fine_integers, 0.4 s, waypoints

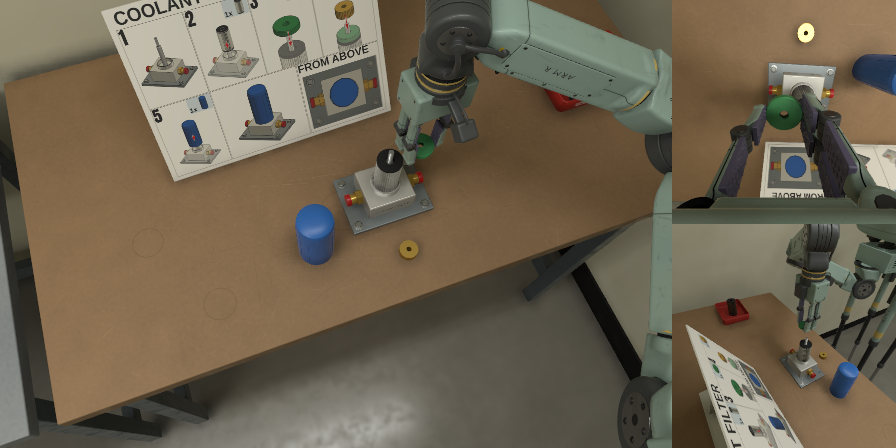R 662 232 189, -1 0 -100, -24 97 0, 39. Base. Camera 260 433 883, 38 -7 -92, -16 -99 1
66173,23183,18862,3802,-31114,43,3855,0,0,0

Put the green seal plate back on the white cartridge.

66953,27170,18726,7685,-30494,-29,2960,-61,38,-1
